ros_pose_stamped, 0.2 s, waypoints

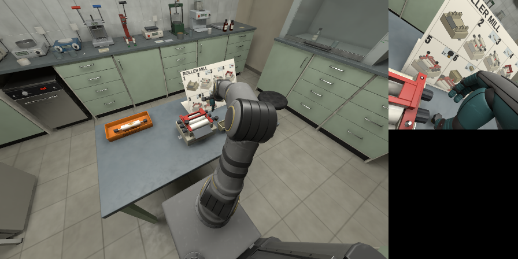R 472 -259 147, -3 1 -100, 89 -46 -3, 40, tips 13 13 104, 17 65 105, 3 66 105. Base. Head -29 50. Camera 7 121 642, 56 -32 -76, -49 -87 0
pose: {position: {x: 0.4715, y: -0.2594, z: 0.1475}, orientation: {x: -0.854, y: -0.520, z: 0.010, w: 0.009}}
gripper: {position: 0.0402}
thumb: {thumb_x: 0.0128, thumb_y: 0.0130, thumb_z: 0.1043}
index: {index_x: 0.0173, index_y: 0.0653, index_z: 0.1052}
middle: {middle_x: 0.0029, middle_y: 0.0661, middle_z: 0.1050}
base: {forward: 0.0000, left: 0.0000, turn_left: 0.000}
head: {pan: -0.511, tilt: 0.869}

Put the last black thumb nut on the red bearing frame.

pose: {position: {x: 0.4774, y: -0.3016, z: 0.1314}, orientation: {x: -0.703, y: -0.711, z: 0.000, w: 0.003}}
gripper: {position: 0.0399}
thumb: {thumb_x: 0.0121, thumb_y: 0.0123, thumb_z: 0.1043}
index: {index_x: 0.0173, index_y: 0.0652, index_z: 0.1052}
middle: {middle_x: 0.0030, middle_y: 0.0662, middle_z: 0.1049}
head: {pan: -0.510, tilt: 0.868}
